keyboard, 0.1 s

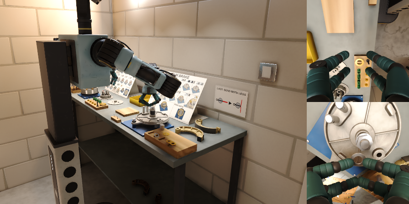R -21 409 1251, -1 100 -9, 99 0 -12, 13, tips 19 -14 109, 19 15 109, -19 5 107, -19 -5 107. L -300 327 1526, -1 100 0, -81 -1 -59, 32, tips 19 24 131, 19 -24 131, -19 -24 131, -19 23 131. Base. Camera 527, 0 29 96, 100 0 0

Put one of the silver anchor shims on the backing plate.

R> a3 f2 w17 q1 x13
